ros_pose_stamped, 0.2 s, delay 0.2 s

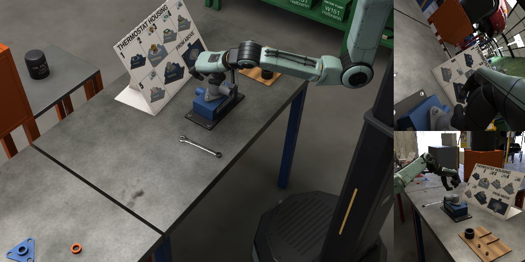R 468 274 149, 32 -21 -93, 85 49 18, 6, tips 22 38 128, 24 74 131, 8 52 90, -13 48 80. Camera -530 1148 1276, 53 -44 -72, -65 -76 -1
pose: {position: {x: 0.4680, y: 0.2738, z: 0.1492}, orientation: {x: 0.504, y: 0.842, z: -0.010, w: 0.193}}
gripper: {position: 0.0057}
thumb: {thumb_x: 0.0223, thumb_y: 0.0384, thumb_z: 0.1284}
index: {index_x: 0.0237, index_y: 0.0740, index_z: 0.1309}
middle: {middle_x: 0.0082, middle_y: 0.0525, middle_z: 0.0898}
ring: {ring_x: -0.0130, ring_y: 0.0479, ring_z: 0.0795}

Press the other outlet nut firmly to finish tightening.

pose: {position: {x: 0.4666, y: 0.2253, z: 0.1474}, orientation: {x: 0.589, y: 0.805, z: -0.002, w: 0.071}}
gripper: {position: 0.0056}
thumb: {thumb_x: 0.0228, thumb_y: 0.0385, thumb_z: 0.1286}
index: {index_x: 0.0240, index_y: 0.0732, index_z: 0.1304}
middle: {middle_x: 0.0081, middle_y: 0.0520, middle_z: 0.0900}
ring: {ring_x: -0.0131, ring_y: 0.0476, ring_z: 0.0801}
